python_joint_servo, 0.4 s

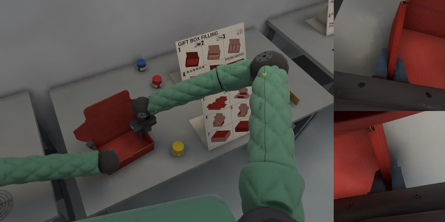R joints 90 39 -123 105 -100 58 -126, 707 -174 28, 0 0 -100, 25 -97 0, 9. L joints 72 31 -109 118 28 -87 115, 648 44 30, 56 15 -82, 25 -97 0, 9. Torso joints 776. Base. Camera 66 -16 1076, 56 -23 -80, -34 -94 4
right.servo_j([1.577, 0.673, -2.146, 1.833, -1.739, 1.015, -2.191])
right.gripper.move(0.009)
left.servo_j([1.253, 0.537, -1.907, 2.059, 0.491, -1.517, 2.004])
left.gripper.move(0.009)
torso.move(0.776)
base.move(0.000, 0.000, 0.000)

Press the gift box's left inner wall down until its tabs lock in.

right.servo_j([1.577, 0.673, -2.145, 1.829, -1.733, 1.017, -2.197])
right.gripper.move(0.004)
left.servo_j([1.239, 0.535, -1.913, 2.042, 0.477, -1.505, 2.006])
left.gripper.move(0.000)
torso.move(0.775)
